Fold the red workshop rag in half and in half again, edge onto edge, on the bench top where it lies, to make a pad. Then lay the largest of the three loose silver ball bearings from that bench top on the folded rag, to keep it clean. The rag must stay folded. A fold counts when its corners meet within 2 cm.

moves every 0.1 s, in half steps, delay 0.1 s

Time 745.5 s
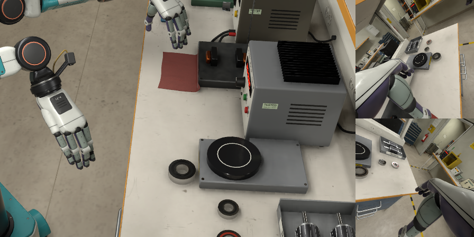C541 R452715467500600500569500428093t515490622i521603619m504605623r487605619l472601598e359673451 L499706566500600500431500572093t515510622i521397619m504395623r487394619l472399598e455709641

hold
R500502500 L500502500
R500512500e501514496 L500512500e504518495
R500526500e504530495 L500524500e505534491
R501536498e505542491 L501536498e508546490
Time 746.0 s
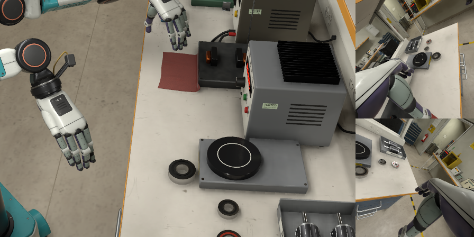C541 R452717467500600500569500428093t515490622i521603619m504605623r487605619l472601598e359674451 L499708566500600500431500572093t515510622i521397619m504395623r487394619l472399598e455711640

R501542498e506548490 L501544498e509556488
R498552499e507554488 L500552500e508568484
R500554500502500501500e506550490 L500552500502500501500e508568486
R500550500e506548490 L500550500e508562486
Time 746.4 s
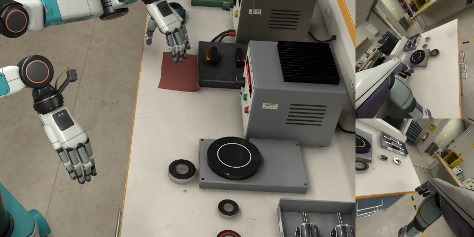C541 R453728466500600500569500428093t515490622i521603619m504605623r487605619l472601598e360685448 L499719565499600500431500572093t515510622i521397619m504395623r487394619l472399598e457724638

R500542500e506546490 L498540499e506552490
R500536500e505540491 L498534499e505544493
R497534501e505538491 L499534502e505544493
R497536501e505538491 L500536500e505546491
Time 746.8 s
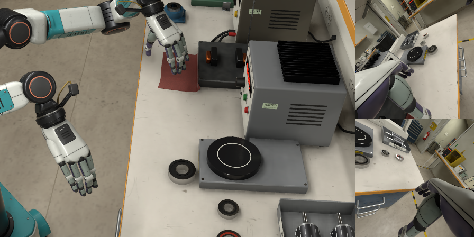C541 R453737466499600501569501428093t515490622i521603619m504605623r487605619l472601598e362695446 L499728565499600501431499572093t515510622i521397619m504395623r487394619l472399598e458736635

R500532500e505536491 L500532500e507542492
R500536500e508542490 L500538500e507548492
R499542502e509548488 L498542499e508554490
R500544500e509548488 L500544500e507556488
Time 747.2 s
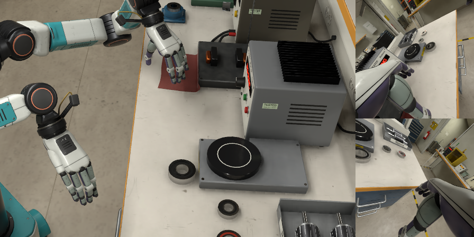C541 R453745466499600501569501428093t515490622i521603619m504605623r487605619l472601598e363703444 L499736565499600501431499572093t515510622i521397619m504395623r487394619l472399598e459746633

R500536500e508542490 L499536502e506548490
R499534502e508538490 L497534501e505544491
R497534501e506538490 L498534499e507542492
R498538499e507542488 L500538500e508548490
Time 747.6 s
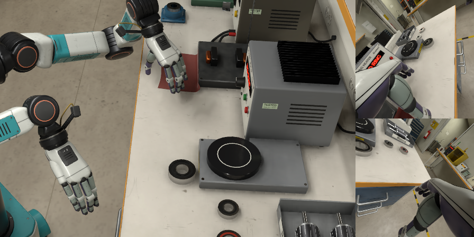C541 R453754467499600501569501428093t515490622i521603619m504605623r487605619l472601598e364713442 L499745565499600501431499572093t515510622i521397619m504395623r487394619l472399598e461757631

R498538499e509544488 L499538502e508552490
R499532502e509544488 L497534503e508548490
R499522502498500499500e510538491 L497524503498500499500e509538493
R497510501e507522494 L497512501e507522494
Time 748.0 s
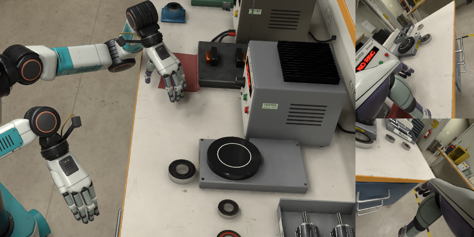C541 R453762466500600501569501428093t515490622i521603619m504605623r487605619l472601598e366722439 L499753566499600500431499572093t515510622i521397619m504395623r487394619l472399598e463768629

R497502503 L499502502
hold
hold
hold
